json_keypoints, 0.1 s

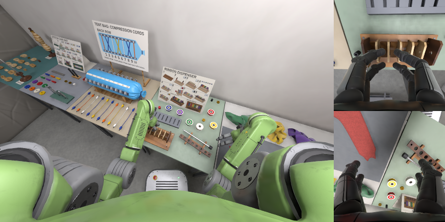R 304 -385 167, 0 0 -100, 0 100 0, 126, tips 18 -74 147, 18 74 147, -18 74 147, -18 -74 147. L 434 108 103, 2 0 -100, -40 -92 0, 17, tips 18 17 146, 18 -16 147, -18 -16 147, -18 16 146. Base. Head 0 57. Camera 102 -1 830, 54 0 -84, 0 -100 0
{"right": {"points": [304.5, -385.6, 286.9, 304.2, -458.5, 166.8, 304.2, -312.4, 167.0], "thumb": [18.4, -73.8, 146.7], "index": [18.4, 73.6, 146.7], "middle": [-18.4, 73.6, 146.7], "ring": [-18.4, -73.6, 146.7]}, "left": {"points": [431.6, 108.6, 223.3, 426.0, 91.2, 103.3, 441.0, 125.4, 103.4], "thumb": [18.3, 16.9, 146.4], "index": [18.4, -16.4, 146.6], "middle": [-18.4, -16.4, 146.8], "ring": [-18.4, 16.5, 146.5]}, "base": [0.0, 0.0, 0.000], "head": [0.001, 0.999]}

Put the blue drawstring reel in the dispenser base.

{"right": {"points": [304.6, -385.6, 286.9, 304.3, -458.5, 166.8, 304.3, -312.4, 167.0]}, "left": {"points": [435.2, 97.3, 243.9, 433.1, 75.0, 124.0, 450.8, 115.2, 124.2], "thumb": [18.3, 21.5, 146.4], "index": [18.4, -21.6, 146.6], "middle": [-18.4, -21.6, 146.8], "ring": [-18.4, 21.6, 146.5]}, "base": [0.0, -0.1, 0.000], "head": [-0.001, 0.999]}
